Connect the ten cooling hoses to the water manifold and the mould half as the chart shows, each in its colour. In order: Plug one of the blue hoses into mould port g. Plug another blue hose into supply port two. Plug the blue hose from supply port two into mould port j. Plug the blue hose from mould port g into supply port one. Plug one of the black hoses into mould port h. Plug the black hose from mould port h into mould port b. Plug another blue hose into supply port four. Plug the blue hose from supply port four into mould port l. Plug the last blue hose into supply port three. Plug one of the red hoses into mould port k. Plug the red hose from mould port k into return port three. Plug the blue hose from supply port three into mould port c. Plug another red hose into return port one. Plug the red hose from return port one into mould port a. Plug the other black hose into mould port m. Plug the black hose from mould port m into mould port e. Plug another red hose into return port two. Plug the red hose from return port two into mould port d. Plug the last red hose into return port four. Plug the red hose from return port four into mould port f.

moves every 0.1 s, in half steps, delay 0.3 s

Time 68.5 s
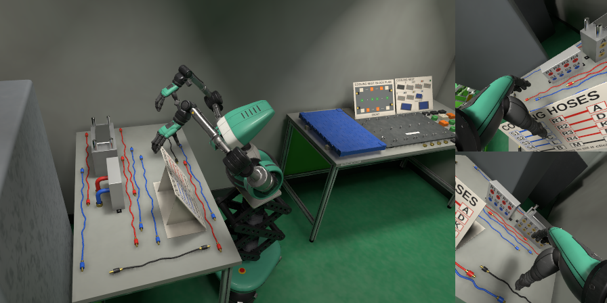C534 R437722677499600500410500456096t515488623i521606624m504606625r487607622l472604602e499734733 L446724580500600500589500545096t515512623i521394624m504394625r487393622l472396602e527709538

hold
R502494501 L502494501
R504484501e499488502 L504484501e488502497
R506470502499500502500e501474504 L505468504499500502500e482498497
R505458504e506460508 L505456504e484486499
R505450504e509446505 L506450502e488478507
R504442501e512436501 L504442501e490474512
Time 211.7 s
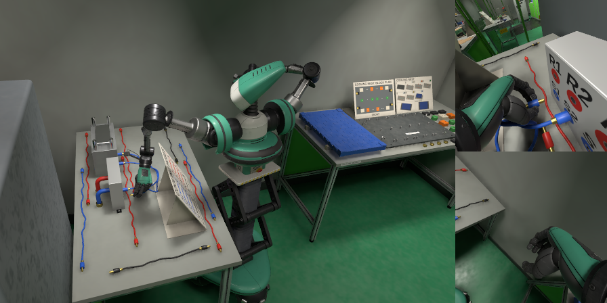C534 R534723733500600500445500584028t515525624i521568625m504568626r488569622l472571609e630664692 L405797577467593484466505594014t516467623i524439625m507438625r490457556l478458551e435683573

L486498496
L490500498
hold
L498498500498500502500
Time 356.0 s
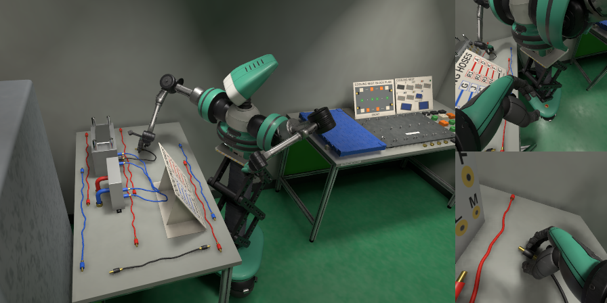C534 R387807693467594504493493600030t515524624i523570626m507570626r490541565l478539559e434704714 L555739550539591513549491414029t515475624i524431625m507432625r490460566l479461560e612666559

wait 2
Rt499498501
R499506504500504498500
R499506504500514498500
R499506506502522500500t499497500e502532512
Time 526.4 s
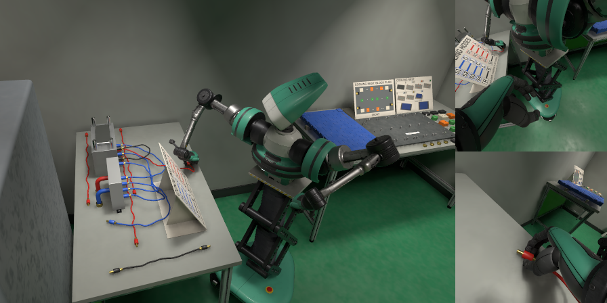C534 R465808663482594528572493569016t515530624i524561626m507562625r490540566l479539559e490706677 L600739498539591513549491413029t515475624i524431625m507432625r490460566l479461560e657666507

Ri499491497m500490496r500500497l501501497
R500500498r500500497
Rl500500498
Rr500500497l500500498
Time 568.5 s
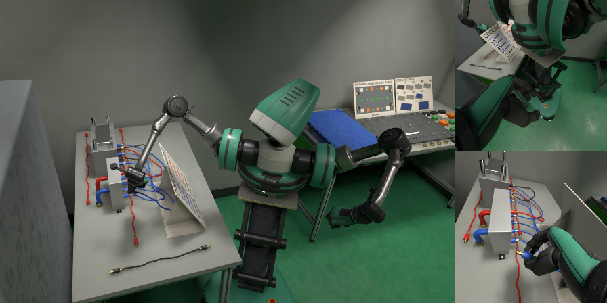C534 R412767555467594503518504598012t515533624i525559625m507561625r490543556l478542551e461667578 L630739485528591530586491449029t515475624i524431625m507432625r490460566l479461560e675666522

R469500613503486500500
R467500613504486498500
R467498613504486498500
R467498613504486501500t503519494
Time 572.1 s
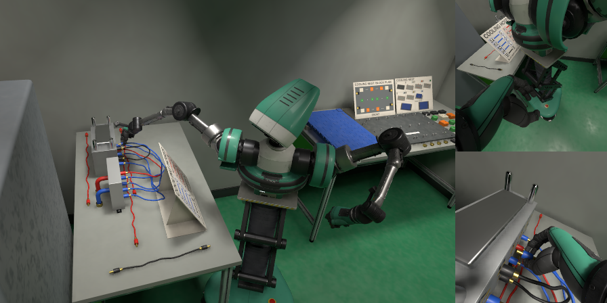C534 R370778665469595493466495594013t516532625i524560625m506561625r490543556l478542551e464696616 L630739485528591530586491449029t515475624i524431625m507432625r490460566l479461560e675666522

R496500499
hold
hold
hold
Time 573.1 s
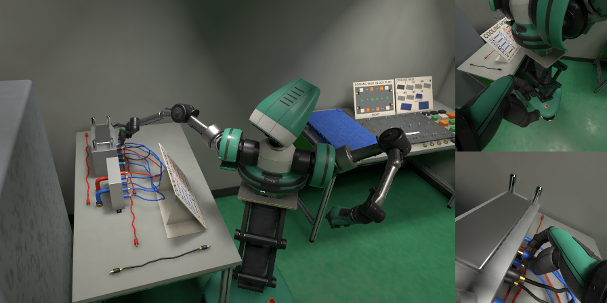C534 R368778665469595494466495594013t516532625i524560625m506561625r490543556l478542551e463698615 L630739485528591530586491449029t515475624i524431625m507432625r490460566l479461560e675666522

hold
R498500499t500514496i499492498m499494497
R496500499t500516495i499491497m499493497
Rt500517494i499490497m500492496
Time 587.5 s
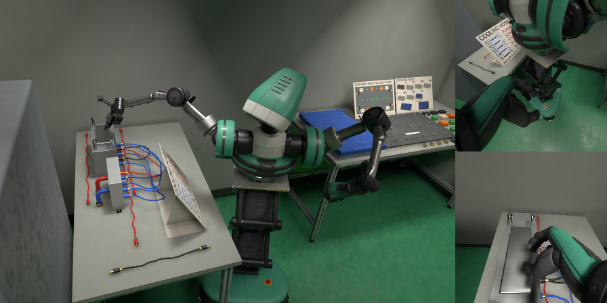C534 R347749656453587485494514599028t515525624i523569626m506568625r490540566l479539560e452680626 L636739536520591536595491469029t515475624i524431625m507432625r490460566l479461560e672666582

B446477551
B448478548
B451479545
B456481541
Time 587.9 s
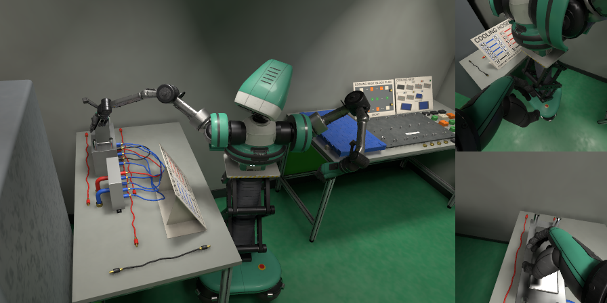C534 R331749648455587479481514597028t515525624i523569626m506568625r490540566l479539560e438680631 L634739566515591538598491482029t515475624i524431625m507432625r490460566l479461560e662666620

B461484536
B466486531
B473489525
B480492519
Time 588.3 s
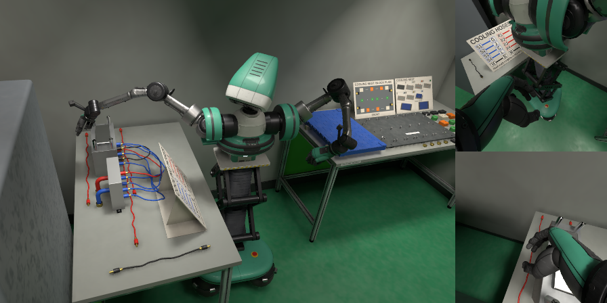C534 R317749638458587473469514594028t515525624i523569626m506568625r490540566l479539560e426680634 L628739595511591539599491494029t515475624i524431625m507432625r490460566l479461560e650666650

B487495512
hold
hold
hold
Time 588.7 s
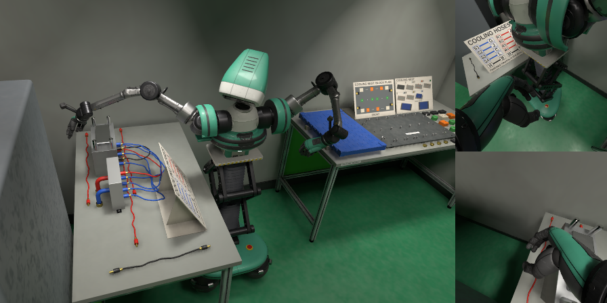C534 R311749632460587470463514592028t515525624i523569626m506568625r490540566l479539560e420680635 L623739609508591540600491501029t515475624i524431625m507432625r490460566l479461560e643666664

hold
hold
hold
hold
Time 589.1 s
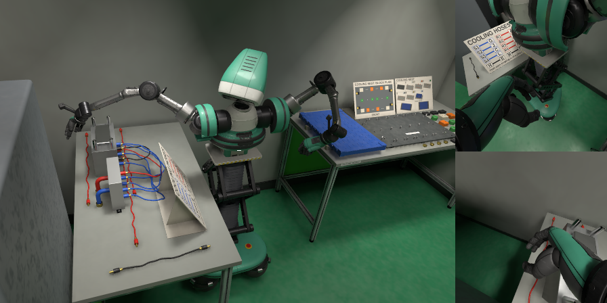C534 R311749631460587470463514592028t515525624i523569626m506568625r490540566l479539560e420680635 L624739610508591540600491501029t515475624i524431625m507432625r490460566l479461560e643666665

hold
hold
hold
hold
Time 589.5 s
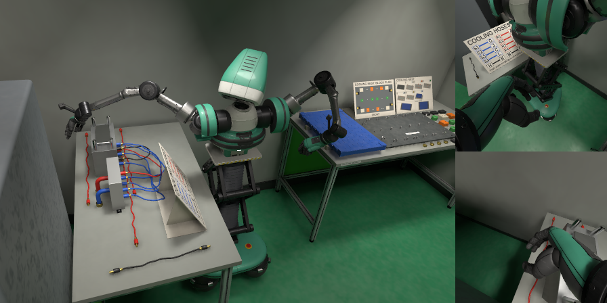C534 R310749631460587470463514592028t515525624i523569626m506568625r490540566l479539560e420680635 L623739610508591540600491501029t515475624i524431625m507432625r490460566l479461560e643666665

R500500504499490498500
R504500505500480496500
R513498495501470491500
R528500478502466489500
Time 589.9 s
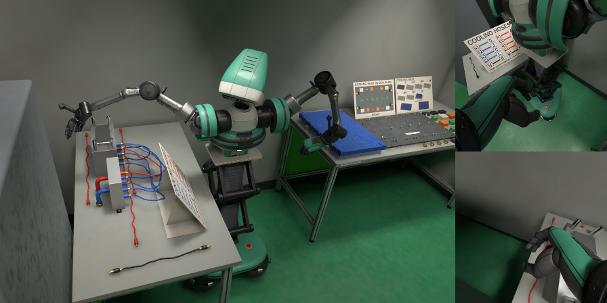C534 R311749631460587470462514592028t515525624i523569626m506568625r490540566l479539560e420680636 L623739610508591540600491501029t515475624i524431625m507432625r490460566l479461560e643666665

R549500453505466485500
R563502431509468484500
R573502416512470482500
R576502413512472482500
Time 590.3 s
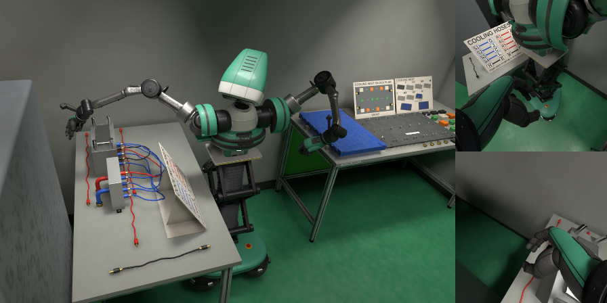C534 R315749628473589464445516582028t515525624i523569626m506568625r490540566l479539560e423678642 L623739610508591540600491501029t515475624i524431625m507432625r490460566l479461560e643666665

R578502412512472482500
R575502411512472482500
R577504410514472482500
R577504410515474483500
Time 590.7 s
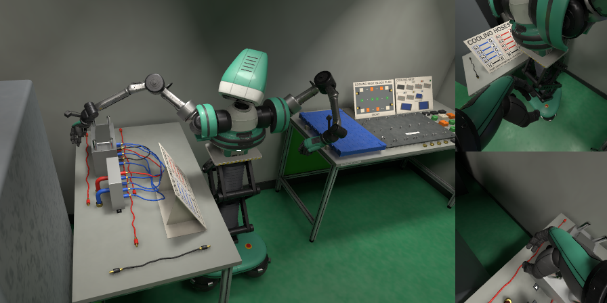C534 R332750609493595469429517568028t515525624i523569626m506568625r490540566l479539560e427671639 L623739610508591540600491501029t515475624i524431625m507432625r490460566l479461560e643666665

R576504409516474485500
R576504409516472485500e502492471
R577504410512472487500
R578504412507474491500
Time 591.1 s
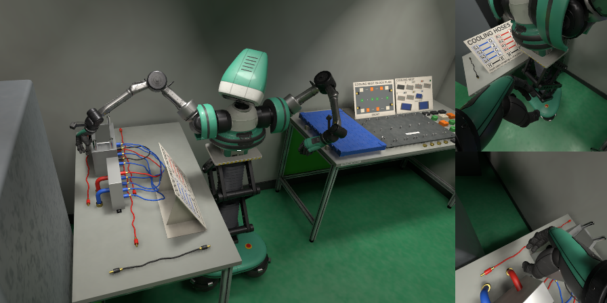C534 R346750593507597478420519557028t515525624i523569626m506568625r490540566l479539560e429666632 L623739610508591540600491501029t515475624i524431625m507432625r490460566l479461560e643666665

R578502412502476495500
R578500414497478497500
R578500414491480499500
R581500415485480501500e495506508
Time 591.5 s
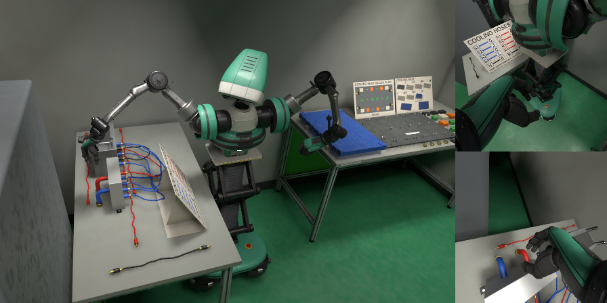C534 R363751575517598488412520543028t515525624i523569626m506568625r490540566l479539560e430664626 L623739610508591540600491501029t515475624i524431625m507432625r490460566l479461560e643666665

R581502415484480502500e475528525
R578502414483480500500e461548526
R577502415483480500500e458556514
R578500414483482500500e468542495
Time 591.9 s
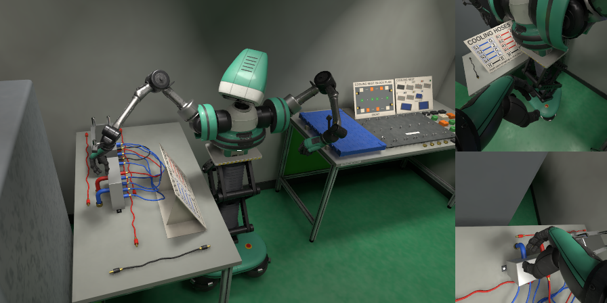C534 R379751557518597485407522528028t515525624i523569626m506568625r490540566l479539560e429665627 L623739610508591540600491501029t515475624i524431625m507432625r490460566l479461560e643666665

R578500414483482500500e481526477
R578502414482480498500
R579512416484480498500
R574522420486478497500
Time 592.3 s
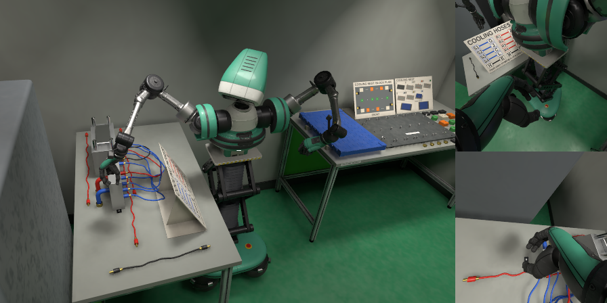C534 R395751539520595476404523513028t515525624i523569626m506568625r490540566l479539560e423673626 L623739610508591540600491501029t515475624i524431625m507432625r490460566l479461560e643666665

R558554435488478496500e487524449
R540584453490476497500e488528451
R521606477497478497500
R508614493499480498500
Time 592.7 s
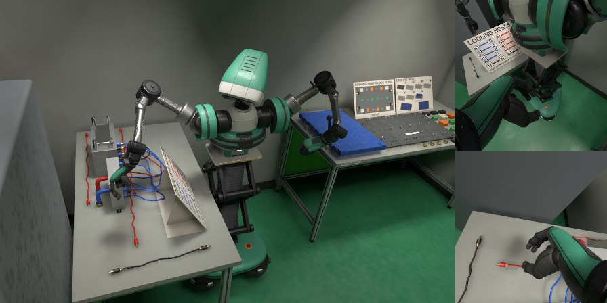C534 R412756520526592470403525493028t515525624i523569626m506568625r490540566l479539560e420678617 L623739610508591540600491501029t515475624i524431625m507432625r490460566l479461560e643666665

R498618501501482497500
R497616503502482499500
R497596503502486499500
R497570503500490500500
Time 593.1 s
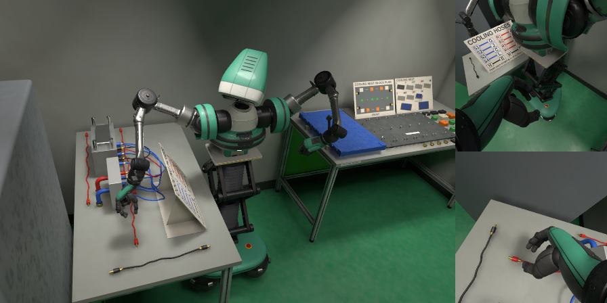C534 R415776516531591473406527480028t515525624i523569626m506568625r490540566l479539560e417686608 L623739610508591540600491501029t515475624i524431625m507432625r490460566l479461560e643666665

R497538503
hold
hold
R498498501
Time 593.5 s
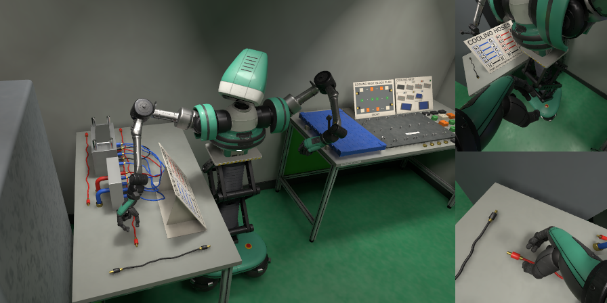C534 R415794516535591477408528471028t515525624i523569626m506568625r490540566l479539560e416693603 L623739610508591540600491501029t515475624i524431625m507432625r490460566l479461560e643666665

R499500498501500502500
R504506494499498509500
R511512489495498519500
R517518483491498527500
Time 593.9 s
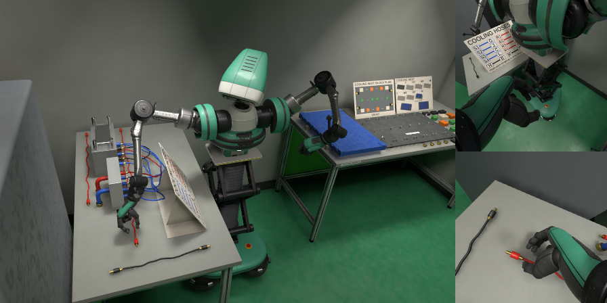C534 R415794516534591476408527472028t515525624i523569626m506568625r490540566l479539560e416693603 L623739610508591540600491501029t515475624i524431625m507432625r490460566l479461560e643666665

R522522479489498532500
R522528479488498535500
R520534479489498532500
R512538487493498520500
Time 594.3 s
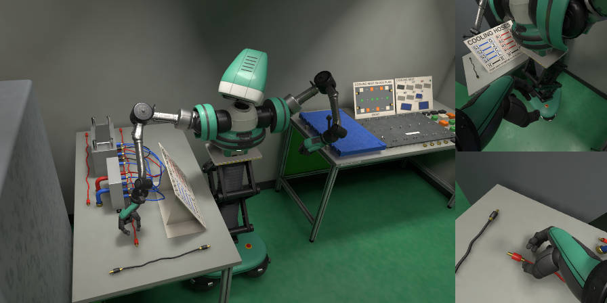C534 R417797514521594473406513469028t515525624i523569626m506568625r490540566l479539560e415698599 L623739610508591540600491501029t515475624i524431625m507432625r490460566l479461560e643666665

R506538493
R500530500499500503500
R501520502
R499510503498500501500
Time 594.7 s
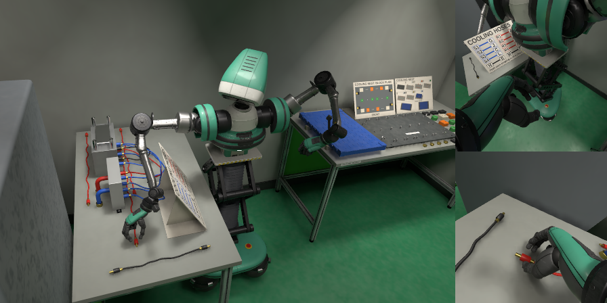C534 R419804510505595468405494468028t515525624i523568626m506568625r490540566l479539560e415708594 L623739610508591540600491501029t515475624i524431625m507432625r490460566l479461560e643666665

hold
R500508500
hold
Rt499501501i500496500m500498501
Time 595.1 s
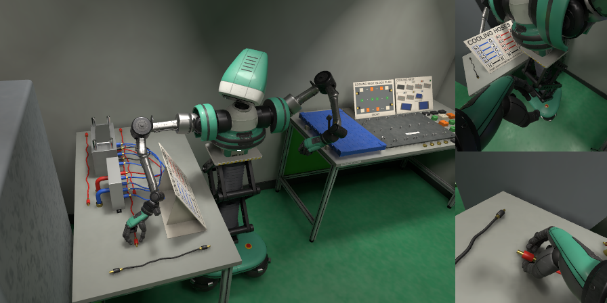C534 R419807510504594467406493468028t516526624i523568626m506568625r490540566l479539560e415710594 L624739610508591540600491501029t515475624i524431625m507432625r490460566l479461560e643666665

R500504500t499503500i500494499m500496500
R500502500t499504500i500494500m500495500
Rt499505500i500495500m500494500
Rt499504500i500496500m500495500
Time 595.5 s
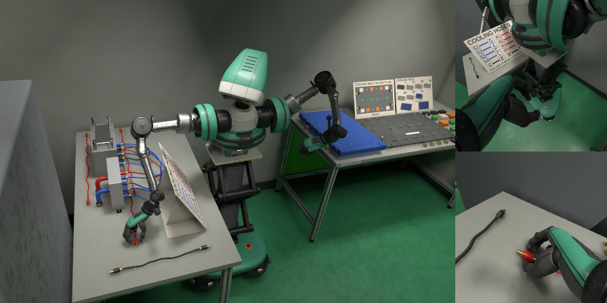C534 R420807510504594467406493468023t516527624i523564625m506566625r490540566l479539560e415710594 L624739610508591540600491501029t515475624i524431625m507432625r490460566l479461560e643666665

R500502500t500504500i500494500m500495500
Rt499500500i500499500m500495500
Rt500502499i500499499m500499499
Rt501510497i499496498m499497498r500500499l500500499
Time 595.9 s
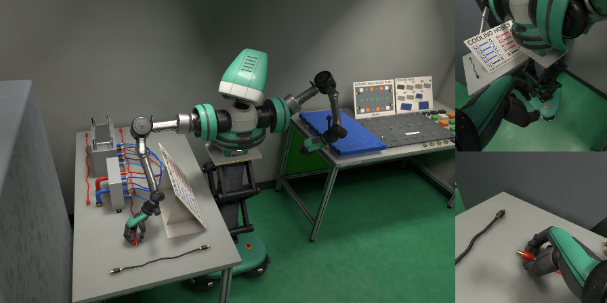C534 R419807510504594467406493468016t515529625i524560626m507561626r490540566l479539560e415710594 L623739610508591540600491501029t515475624i524431625m507432625r490460566l479461560e643666665

Rt501517495i499493497m499495497r500500497l500500497
R500500500t502520494i499491497m499492497
R500498500r500500497l501500497
Rr500500497l501501498
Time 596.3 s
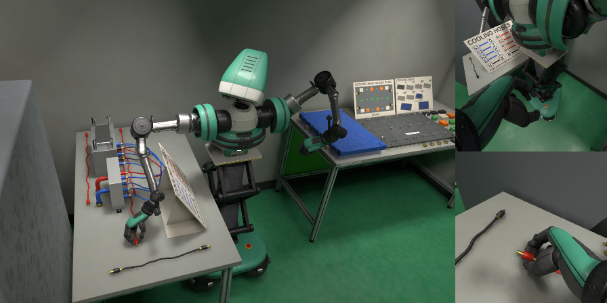C534 R419807510504594467406493468014t515531624i523559625m506560625r490540564l479540558e415710594 L623739610508591540600491501029t515475624i524431625m507432625r490460566l479461560e643666665

Ri498491497l501501498
Rt501512497i499493498m500495498r500500497l500500498
Rl500500498
Ri499493498r500500497l500500498
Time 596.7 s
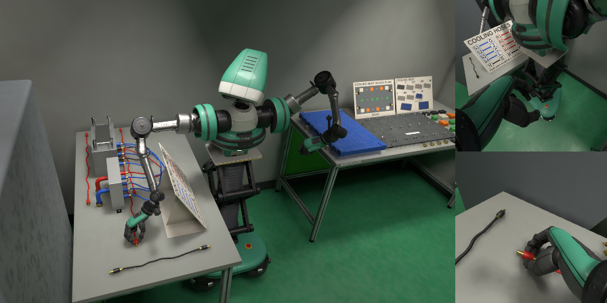C534 R419807510504594467406493468013t515531624i524559625m506560625r490540561l479540555e415710594 L623739610508591540600491501029t515475624i524431625m507432625r490460566l479461560e643666665

Rt501513496r500501497l500500498
R500496500
R498486490l500501498
R498472479501498497500r499501499
